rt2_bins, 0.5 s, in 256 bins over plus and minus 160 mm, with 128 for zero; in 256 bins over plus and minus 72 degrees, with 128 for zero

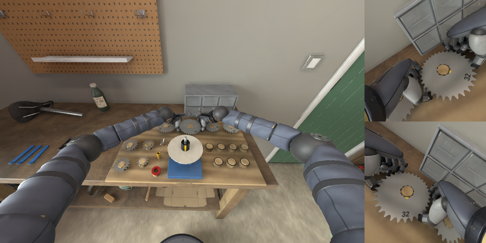R 688 -84 14, -1 21 -98, 98 19 3, 16, tips 17 25 106, 17 69 108, 6 43 74, -10 40 66, -21 39 60. L 680 33 16, 2 -21 -98, -100 8 -4, 16, tips 17 -25 106, 17 -69 108, 6 -43 74, -10 -40 66, -21 -39 60. Base. Camera 135 3 542, 75 3 -66, 3 -100 0

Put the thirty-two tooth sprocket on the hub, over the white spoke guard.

0 128 128 134 128 128 128 213 128 128 128 128 128 128 128 128 128 128 128 128 128 128 128 128 128 134 128 128 128 214 128 128 128 128 128 128 128 128 128 128 128 128 128 128 128 128 128 128
